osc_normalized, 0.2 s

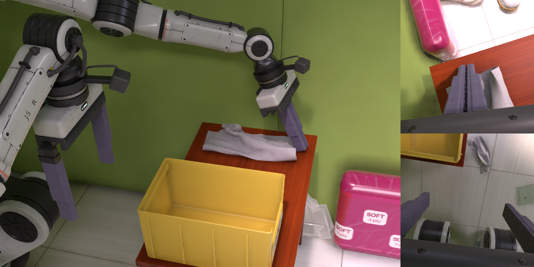R 371 32 553, 0 0 -100, 0 -100 0, 128. L 671 444 368, 41 -6 -91, -16 -99 0, 2. Camera 752 -518 1107, -26 76 -59, 96 28 -6

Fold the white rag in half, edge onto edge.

[0.000, 0.000, 0.000, 0.000, 0.000, 0.000, -1.00, -0.005, 0.030, 0.049, -0.003, 0.003, 0.149, 0.59]
